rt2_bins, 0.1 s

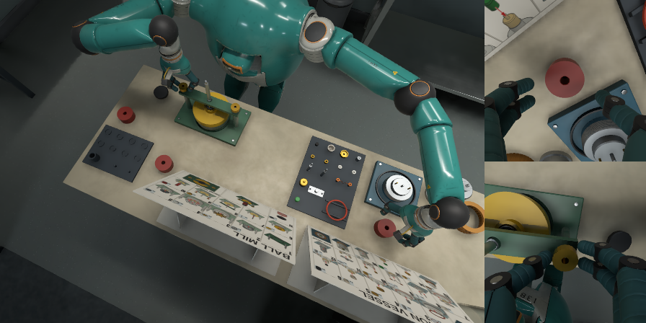R 334 -122 147, 0 0 -100, 17 -99 0, 29, tips 0 -24 145, 12 23 146, -12 23 147. L 480 660 66, 0 0 -100, -59 -81 0, 73, tips 0 45 145, 12 -45 146, -12 -45 146. Base. Camera 756 271 917, -31 -13 -94, -39 92 0

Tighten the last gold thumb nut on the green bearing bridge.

0 128 127 128 128 128 152 195 128 128 128 128 128 128 128 128 128 128 128 128 128 128 128 106 128 128 128 128 128 128 128 128 128 128 128 128
